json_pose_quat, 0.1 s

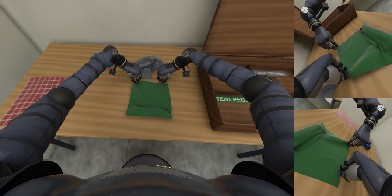R 599 -99 42, 0 2 -100, 8 100 2, 0, tips 14 41 125, 23 48 125, 7 50 125, -10 40 63, -21 40 57. L 605 71 42, 0 -2 -100, 1 100 -2, 0, tips 14 -37 126, 24 -47 125, 8 -50 127, -10 -43 56, -22 -42 51. Base. Head 0 58. Camera 119 0 620, 53 0 -85, 0 -100 0
{"right": {"position": [0.599, -0.099, 0.042], "rotation": [0.001, 0.041, 0.999, 0.011], "gripper": 0.000, "thumb": [0.014, 0.041, 0.125], "index": [0.023, 0.048, 0.125], "middle": [0.007, 0.050, 0.125], "ring": [-0.010, 0.040, 0.063], "little": [-0.021, 0.040, 0.057]}, "left": {"position": [0.605, 0.071, 0.042], "rotation": [0.000, -0.003, -1.000, 0.012], "gripper": 0.000, "thumb": [0.014, -0.037, 0.126], "index": [0.024, -0.047, 0.125], "middle": [0.008, -0.050, 0.127], "ring": [-0.010, -0.043, 0.056], "little": [-0.022, -0.042, 0.051]}, "base": [0.000, 0.000, 0.000], "head": [0.000, 1.011]}

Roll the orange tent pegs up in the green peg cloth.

{"right": {"position": [0.600, -0.098, 0.041], "rotation": [0.001, 0.039, 0.999, 0.011], "gripper": 0.001, "thumb": [0.015, 0.048, 0.123], "index": [0.024, 0.050, 0.125], "middle": [0.006, 0.049, 0.124], "ring": [-0.010, 0.041, 0.063]}, "left": {"thumb": [0.016, -0.052, 0.121], "index": [0.022, -0.043, 0.123], "middle": [0.006, -0.042, 0.123], "little": [-0.021, -0.041, 0.051]}, "base": [0.000, 0.000, -0.001], "head": [-0.001, 1.011]}
